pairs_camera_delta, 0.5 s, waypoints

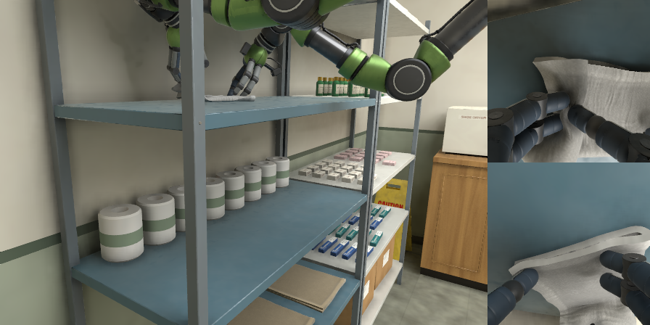R -22 -194 977, -48 87 -7, 36 13 -92, 56, tips 0 -37 146, 12 36 146, -12 36 146. L -137 -207 899, 2 85 52, 84 -30 46, 0, tips 0 8 141, 12 -8 144, -12 -10 145. Camera 1281, 1 -98 -21

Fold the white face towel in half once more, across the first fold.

R: position x=+0 y=+4 z=+1 rotation rx=+0.0 ry=+0.0 rz=-0.2 grip=+3 thumb thumb_x=+0 thumb_y=-3 thumb_z=+0 index index_x=+0 index_y=+2 index_z=+1 middle middle_x=+0 middle_y=+0 middle_z=+0 | L: position x=+42 y=-2 z=+28 rotation rx=+0.9 ry=+0.3 rz=-1.2 thumb thumb_x=+0 thumb_y=-14 thumb_z=-7 index index_x=+0 index_y=+12 index_z=-5 middle middle_x=+0 middle_y=+13 middle_z=-6
